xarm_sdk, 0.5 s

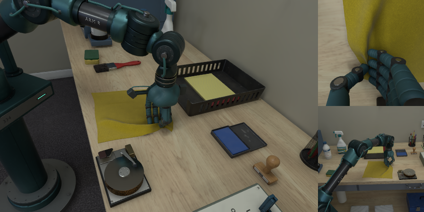R 757 58 19, 0 0 -100, -61 79 0, 0, tips 0 -14 144, 35 2 146, 12 2 147, -12 2 146, -35 1 146. Camera 897 -433 483, -23 75 -62, 93 36 9
arm.set_servo_cartesian([756.8, 58.3, 19.1, -179.8, 0.1, -142.6])
arm.set_gripper_position(0)
arm.move_thumb(0.0, -14.3, 143.8)
arm.move_index(34.5, 2.2, 146.2)
arm.move_middle(11.5, 2.1, 146.5)
arm.move_ring(-11.5, 1.6, 146.4)
arm.move_little(-34.5, 1.1, 146.2)

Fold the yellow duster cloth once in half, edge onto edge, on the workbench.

arm.set_servo_cartesian([756.7, 58.3, 15.7, -180.0, 0.1, -142.6])
arm.set_gripper_position(1)
arm.move_thumb(0.0, -5.2, 141.3)
arm.move_index(34.5, 0.3, 145.0)
arm.move_middle(11.5, 0.6, 145.6)
arm.move_ring(-11.5, 0.4, 145.8)
arm.move_little(-34.5, -0.8, 145.0)
